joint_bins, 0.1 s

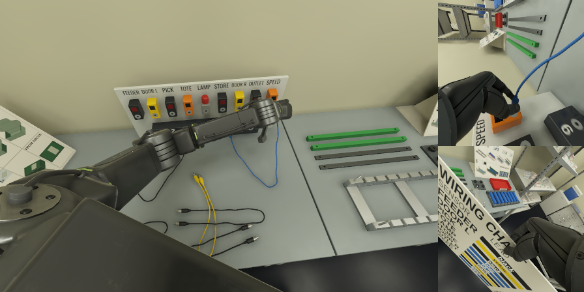R joints 41 113 -44 66 109 -71 -7, 288 -727 1273, -16 11 -98, 83 -52 -19, 0, tips 12 34 104, 17 44 105, 3 43 104, -11 41 102, -23 41 92. L joints 47 16 -57 81 11 -51 -17, 662 35 1029, 64 36 -68, -49 87 0, 3, tips 13 -28 104, 13 -49 105, 6 -38 53, -9 -36 47, -18 -35 43. Torso joints 874. Base. Head 23 54. Camera 120 25 1534, 53 23 -81, 39 -92 0

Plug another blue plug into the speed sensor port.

128 128 128 128 128 128 128 0 128 128 128 128 128 128 128 128 128 128 128 128 128 128 128 128 128 128 128 128 128 128 0 128 128 128 128 128 128 128 128 128 128 128 128 128 128 128 128 128 128 128 128 128
